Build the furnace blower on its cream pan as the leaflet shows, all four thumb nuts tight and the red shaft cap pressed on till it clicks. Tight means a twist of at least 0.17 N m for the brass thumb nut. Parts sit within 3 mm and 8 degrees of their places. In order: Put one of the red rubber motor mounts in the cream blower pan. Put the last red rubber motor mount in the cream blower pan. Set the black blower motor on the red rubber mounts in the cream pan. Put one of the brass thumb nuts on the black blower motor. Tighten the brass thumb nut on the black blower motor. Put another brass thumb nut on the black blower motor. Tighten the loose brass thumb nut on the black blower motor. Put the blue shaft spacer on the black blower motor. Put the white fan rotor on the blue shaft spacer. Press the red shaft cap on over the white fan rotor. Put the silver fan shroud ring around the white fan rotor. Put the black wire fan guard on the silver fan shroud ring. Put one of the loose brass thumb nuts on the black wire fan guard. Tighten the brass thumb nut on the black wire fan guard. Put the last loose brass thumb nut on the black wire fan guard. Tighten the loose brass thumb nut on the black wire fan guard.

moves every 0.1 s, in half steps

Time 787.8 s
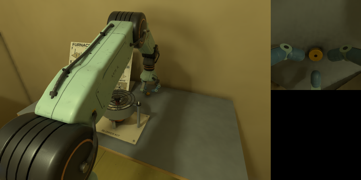C532 R518627451500600501400500508040t500472632i524514632m476514633e493526377

R500508500498502501500
R501510502
R501510502
R500510500
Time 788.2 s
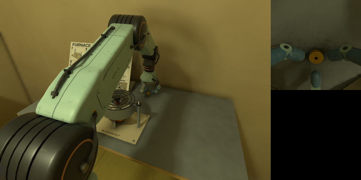C532 R518629451500600500400500508040t500472632i524514632m476514633e493528378

R499510498
R500510500
R500510500
R500512500
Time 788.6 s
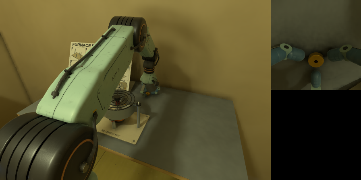C532 R518632451500600500400500508040t500472632i524514632m476514633e493529378

R500510500
R500508500
R500504500
R500504500
